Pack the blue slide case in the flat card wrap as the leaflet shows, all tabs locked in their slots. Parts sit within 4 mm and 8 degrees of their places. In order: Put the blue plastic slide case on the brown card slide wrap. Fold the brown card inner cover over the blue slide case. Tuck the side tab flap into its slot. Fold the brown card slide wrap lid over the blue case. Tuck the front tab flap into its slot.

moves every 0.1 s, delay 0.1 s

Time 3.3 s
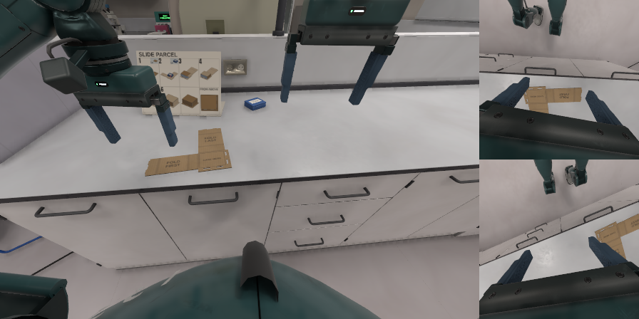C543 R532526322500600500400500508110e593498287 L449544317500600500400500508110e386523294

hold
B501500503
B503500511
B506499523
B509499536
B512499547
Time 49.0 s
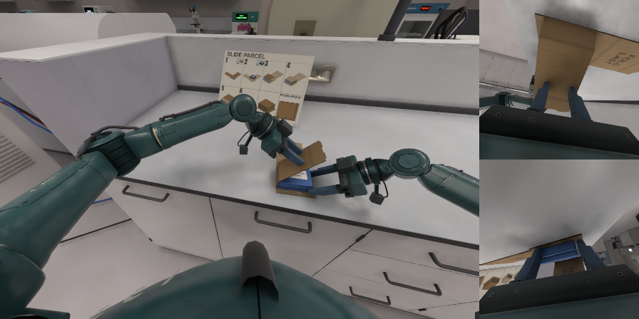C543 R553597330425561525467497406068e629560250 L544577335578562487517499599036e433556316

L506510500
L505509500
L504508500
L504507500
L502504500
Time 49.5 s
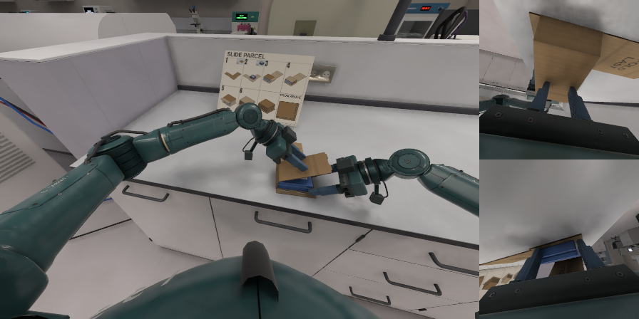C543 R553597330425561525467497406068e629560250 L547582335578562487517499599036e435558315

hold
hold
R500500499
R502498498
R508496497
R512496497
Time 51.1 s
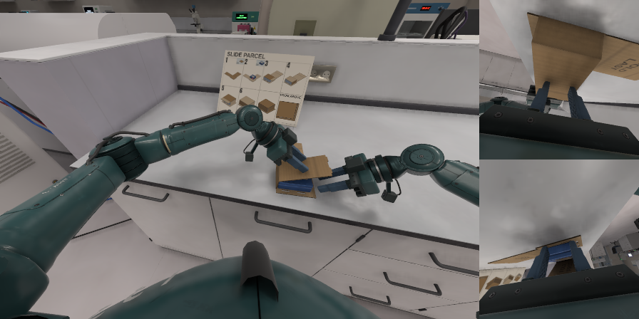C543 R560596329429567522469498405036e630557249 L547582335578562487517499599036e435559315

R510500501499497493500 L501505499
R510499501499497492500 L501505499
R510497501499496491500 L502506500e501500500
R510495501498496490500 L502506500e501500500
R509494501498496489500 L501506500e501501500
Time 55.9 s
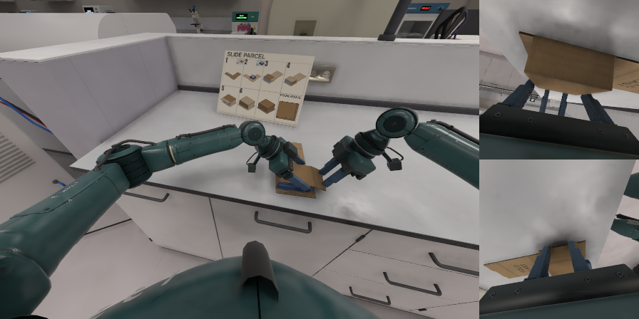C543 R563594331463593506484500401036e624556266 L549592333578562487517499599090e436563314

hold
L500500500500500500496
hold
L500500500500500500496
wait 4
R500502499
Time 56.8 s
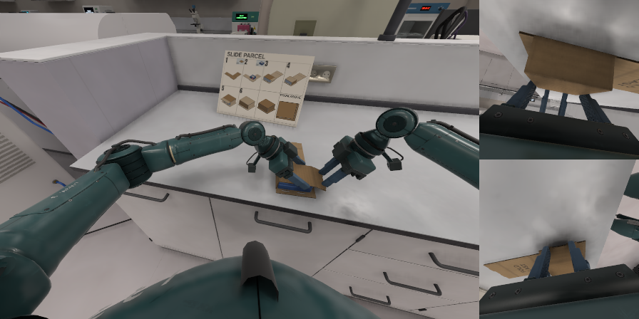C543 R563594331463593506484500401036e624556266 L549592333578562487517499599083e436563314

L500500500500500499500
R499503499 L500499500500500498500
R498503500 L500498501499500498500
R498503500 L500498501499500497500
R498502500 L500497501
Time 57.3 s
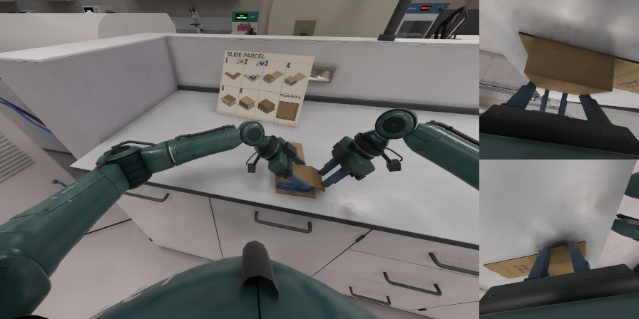C543 R562595331463593507484500401036e624556266 L549592333579560487517500599083e436564314

R497503500 L500497500500500497500
R496503500 L500496500500500496500
R496503500 L500497500499499496500
R496502500 L501497501
R496503500 L501498501500500498500
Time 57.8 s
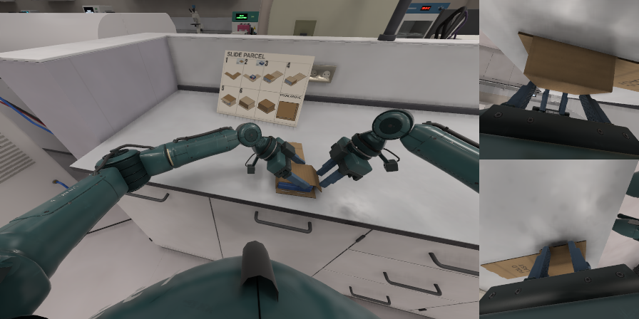C543 R561595332463593507484501401036e623557266 L549591333581557487517499599083e435566313

R496503500 L500498501
R496503500
R495503500 L500499500
R495503500
R495503500
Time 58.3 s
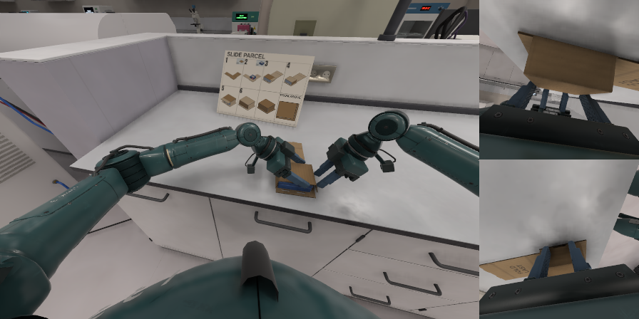C543 R559596332463593507484500401036e623557267 L549590333582556487517499599083e435566313

R496502501500500500500
R497501501
R498500500
hold
hold
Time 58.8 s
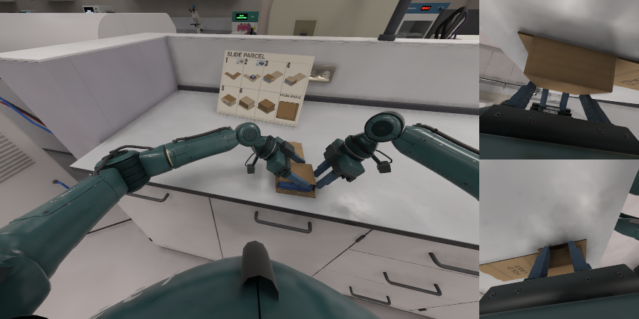C543 R558597332463593506484500401036e622558268 L549590333582556487517499599083e434566313

hold
R499500500
R498500500 L501501499
R497501500 L500502499
R497501500 L500502499500500501500
R497502500 L500502500
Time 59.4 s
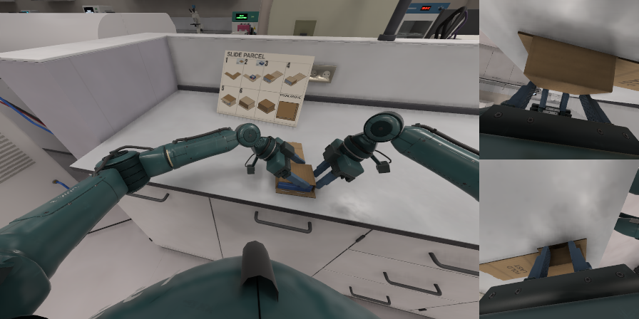C543 R557597332463593506484500401036e622558268 L549591333582556487517499599083e434566313

hold
R498502501
hold
hold
R499500500
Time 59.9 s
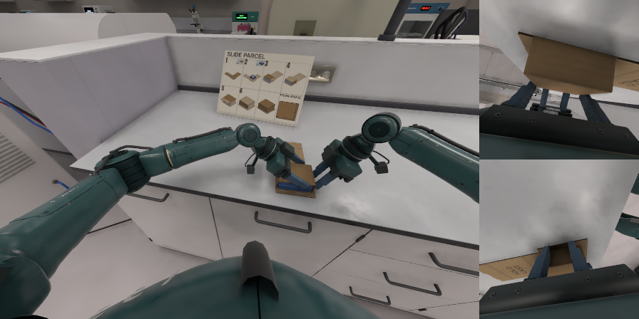C543 R557598332463593506484500401036e622558269 L549591333581557487517499599083e434566313

L501501500
hold
hold
R499500500
hold
R498501500 L501501500500500500500
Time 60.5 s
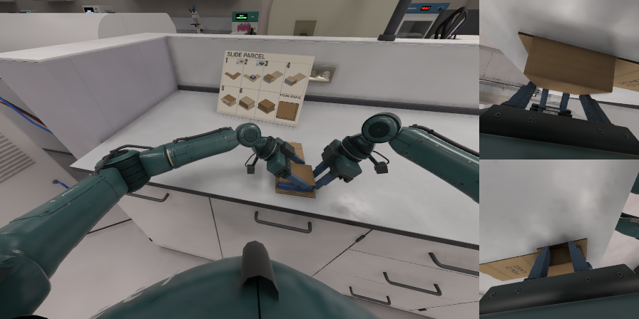C543 R557598332463593506484500401036e622558269 L549591333581557487517499599083e435566313

L501501500500500501500
R499502501 L501502500
R499502501 L501502500500500501500
R499502500 L501502500500500502500
L501503500
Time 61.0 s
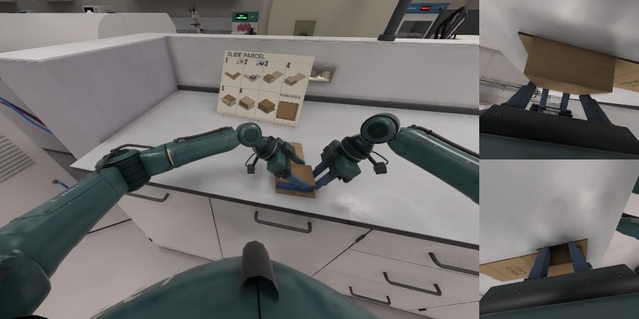C543 R557598332463593506484500401036e621559269 L549591333580558487517499599083e435565313

R499501500
L501502500500500501500
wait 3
R502500500
R504500500
R504500499
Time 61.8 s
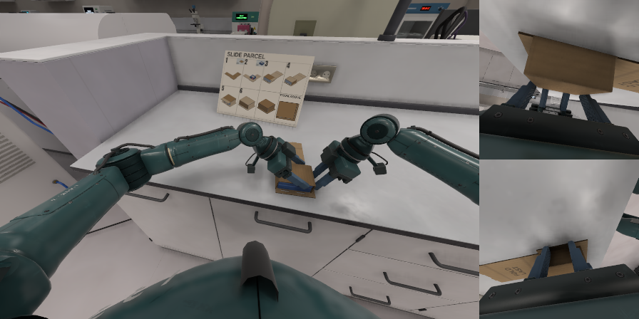C543 R557598332463593506484500401036e622559269 L549592333580559487517499599083e435565313

hold
R501500500 L500502499
hold
hold
L500500500500500500500
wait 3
L500500500500500500514
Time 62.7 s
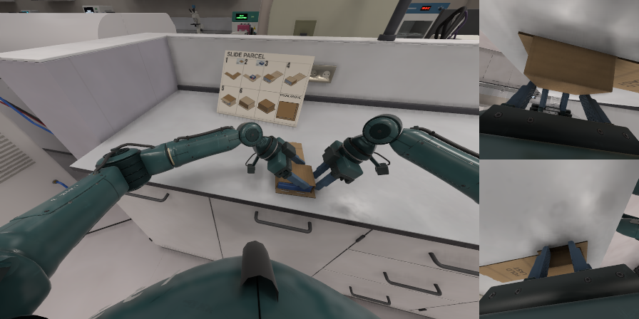C543 R558598332463593506484500401036e622559268 L549592333580559487517499599083e435565313

L500500500500500500511
hold
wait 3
R503496501500500500540 L497498501
R505492502500500500540 L493496501500500501500
R507488502500500500540 L489494501
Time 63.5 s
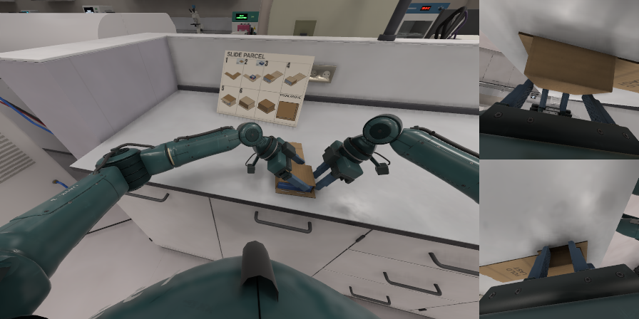C543 R558598332463593506484500401040e622558268 L549591333580559487517499599094e435565313

R508487502500500500540 L487492501
R509487502500500500540 L486491501
R509488502500500500540 L486491503
R508490502500500500534 L489493502
R506491502 L491494502
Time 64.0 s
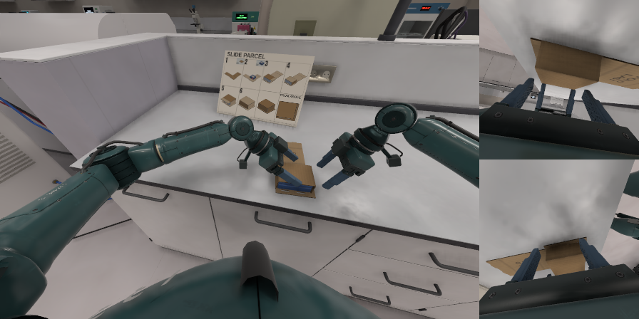C543 R563591333463593506484500401076e623556267 L541587334579560487516499599094e428563313

R503495501
R501498500
hold
L500500500
hold
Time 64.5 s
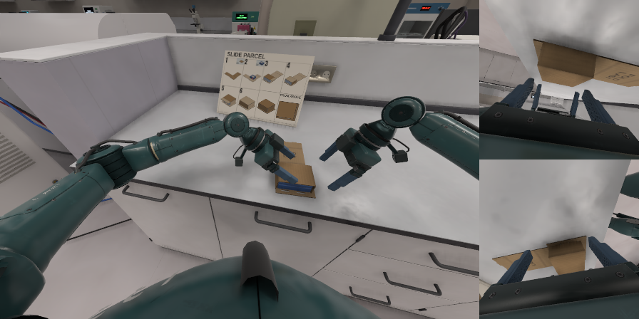C543 R564589333463593507484500401110e623555267 L540586335579560487517499599094e428562313

hold
R500498503499504499500 L495500502500499499460
R501496506498508498500 L490499505500499499460
R501496509497511498500 L485499508500498499460
R500496510497513498500 L484499510500498499500
R500496512497514498500 L483499512500497498460
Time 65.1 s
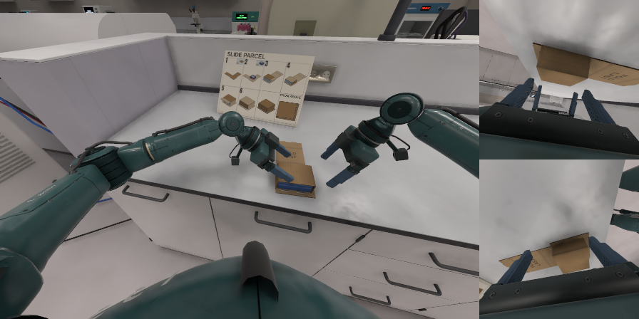C543 R564588336466594508472498404110e622554270 L535585337580559489514499599088e423563312

R498495513497514498500 L484498515500497497460
R498496515497515497500 L484499519500497497460
R497496516497516497500 L486500523499497498460e494499498
R497497516497516497500 L487501525499496498460
R495497516496516498500 L489501527500496498460
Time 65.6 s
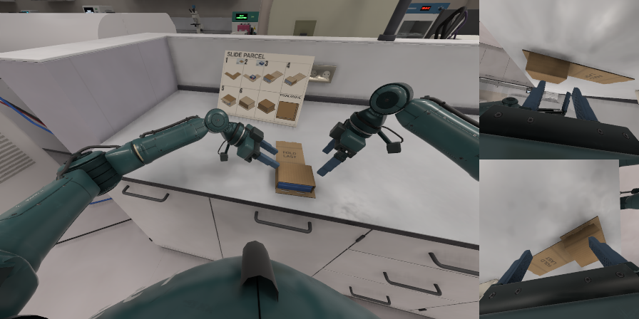C543 R563586343473596511447494416110e617553277 L527585347583555493509499600043e419564310

R494498517496517498500 L491502528500496497462
R493499517496518497500 L494500529500496497500
R492499517496518496500 L496501528500496498500
R491500517497518497500 L498501528500497498500
R490501516497518497500 L499501526500497498500
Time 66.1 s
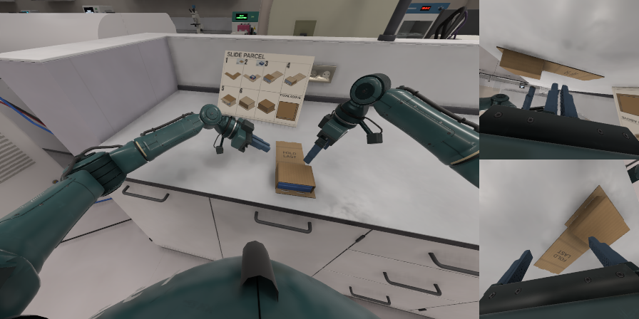C543 R560585352481598511423492437110e609552287 L523586361586551499502499600000e423566311

R490503515496518497500 L499501525500496498500
R489503515496518497500 L499501522500497498500
R489504515496518497500e481495515 L500501520500497498500
R489506514497517497500e481494515 L501500517
R489507514497517497500 L502500514500498499500
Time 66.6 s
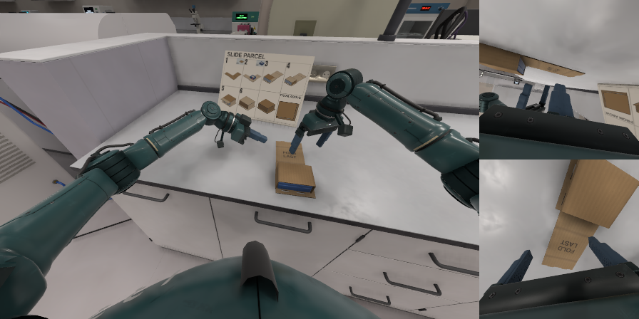C543 R555586359489599509407493463110e601551294 L523586372588548502498500600000e429566312

R490508512497516498500 L501500508
R491508511497516498500
R492509509497515497500
R492510508497515497500
R493511506497514498500
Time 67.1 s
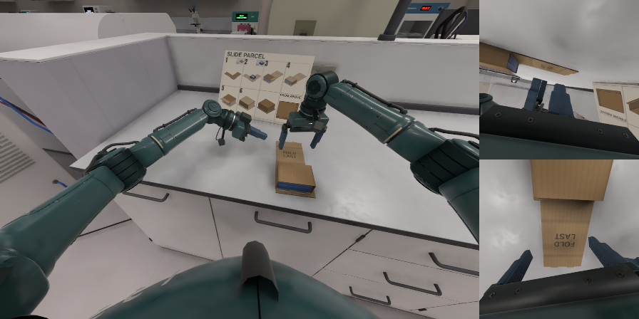C543 R550591366497600505400497495110e589550301 L524586376588547504496500600000e432565313

R494512505497513498500
R496512503497511498500
R497511502498510499500
R498509502499506499500
R498507501
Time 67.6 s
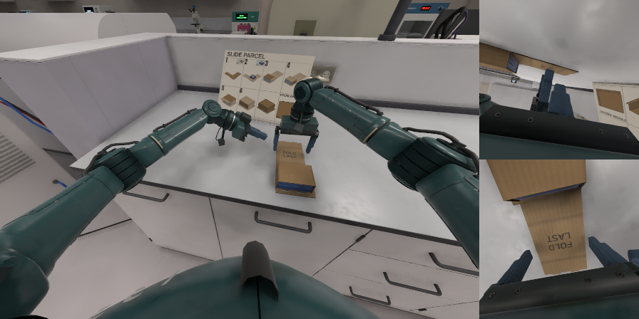C543 R547596368500600500401500515110e584551303 L524586376588547504496500600000e432565313

R499505500
hold
hold
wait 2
R501501501
R502503501
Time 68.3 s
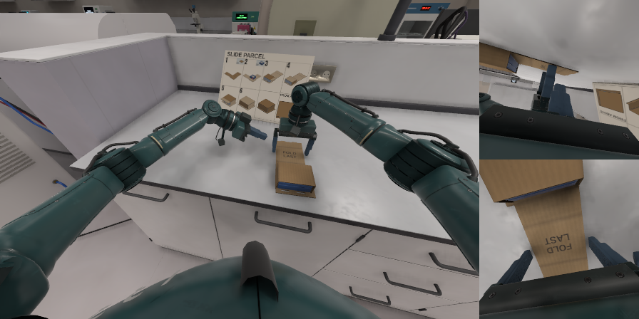C543 R547598368501600500401501516110e583552303 L524586376588547504496500600000e432565313

R501504501
R501503500
R500502500
R500502500
R500502500
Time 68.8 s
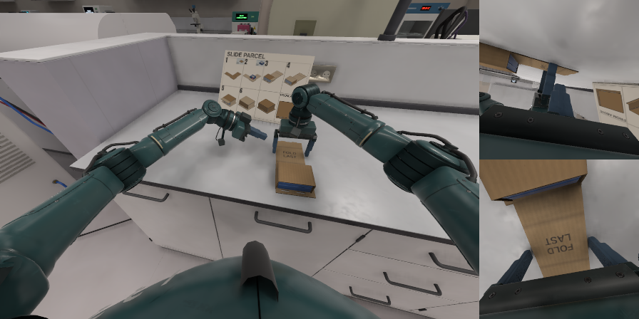C543 R547600368501600500401501516110e583553303 L524586376588547504496500600000e432565313

hold
R500502499
hold
R500500500
hold
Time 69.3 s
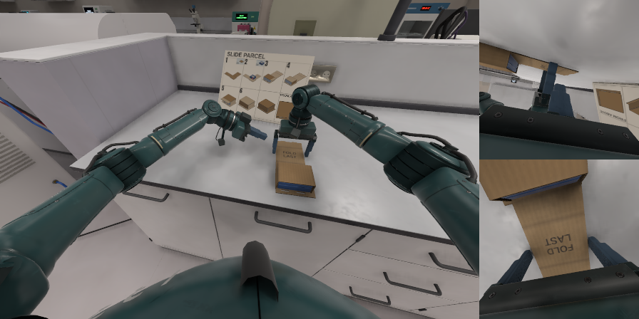C543 R547600368500600500401500516110e583553303 L524586376588547504496500600000e432565313

hold
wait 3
R500500500500500500497
hold
hold
R500500500500500500497
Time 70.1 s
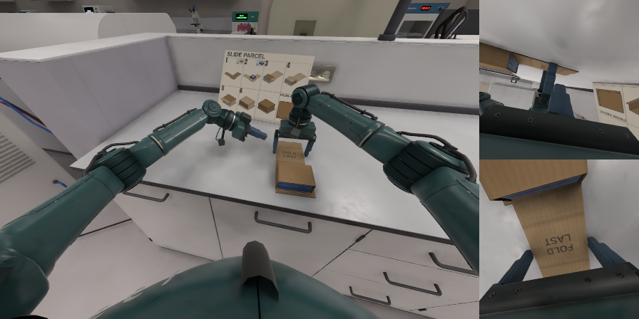C543 R547600368500600500401500516107e583553303 L524586376588547504496500600000e432565313

hold
R500500500500500500497
hold
hold
R500500500500500500497
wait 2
R500498500503500500500
